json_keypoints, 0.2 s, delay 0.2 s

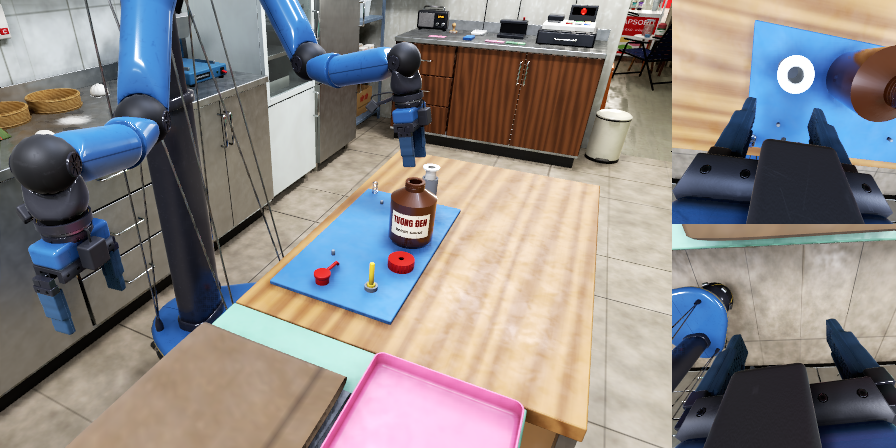R 243 -706 120, 0 0 -100, 0 -100 0, 94. L 610 -50 152, 20 -5 -98, -17 -98 2, 63. Base. Camera 764 -1117 578, -27 82 -50, 95 32 1
{"right": {"points": [242.8, -705.9, 239.5, 242.7, -648.6, 119.7, 242.7, -762.6, 119.4]}, "left": {"points": [585.1, -43.8, 269.3, 602.5, -90.6, 152.7, 616.9, -9.4, 151.4]}, "base": [0.0, 0.0, 0.000]}

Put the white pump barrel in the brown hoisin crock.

{"right": {"points": [242.1, -703.3, 241.7, 242.0, -646.2, 121.8, 242.0, -760.2, 121.7]}, "left": {"points": [613.3, -47.5, 289.7, 642.2, -97.0, 176.9, 663.9, -20.0, 177.1]}, "base": [-0.1, 0.4, 0.001]}
